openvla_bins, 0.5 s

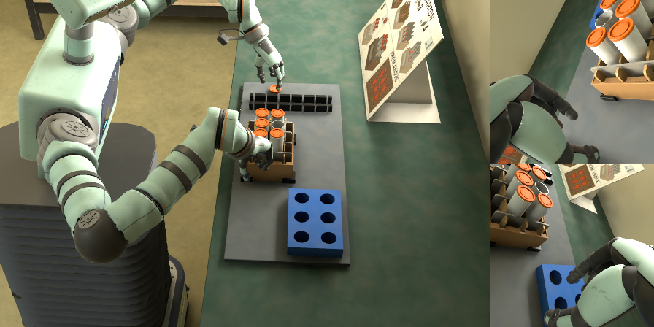R 23 17 1405, 2 73 68, 76 -45 47, 23, tips 13 15 105, 12 64 105, 5 37 62. L 64 -204 1710, 4 75 66, -76 -41 50, 22, tips 13 -15 104, 12 -64 105, 6 -37 62. Base. Camera 1146, -2 -73 -68

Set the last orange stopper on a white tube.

128 128 128 128 128 128 73 128 128 128 128 128 128 128 128 128 141 99 209 127 114 115 71 128 128 128 128 128 128 128 128 128 128 128 128
